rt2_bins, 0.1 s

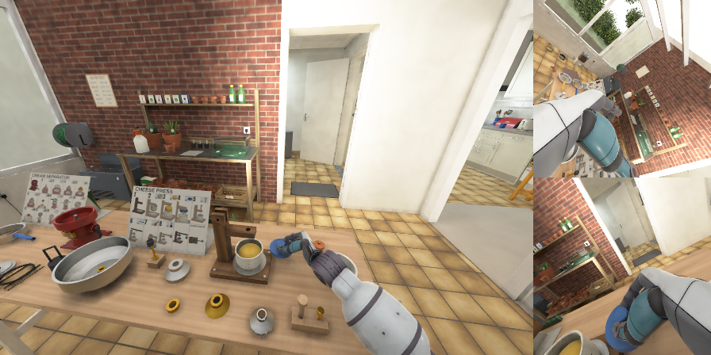R 784 -197 96, 54 67 -50, 77 -63 -2, 15, tips 21 33 153, 23 83 154, 9 55 79. L 567 490 727, 80 -59 -12, -56 -80 20, 119, tips 21 13 152, 30 -130 154, 6 -130 154. Base. Camera 217 -18 674, 90 -17 -40, -18 -98 0

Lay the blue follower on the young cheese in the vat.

0 110 129 132 128 128 117 254 128 128 128 128 128 128 128 128 128 128 128 128 128 128 128 0 128 128 128 128 128 128 128 128 128 128 128 128
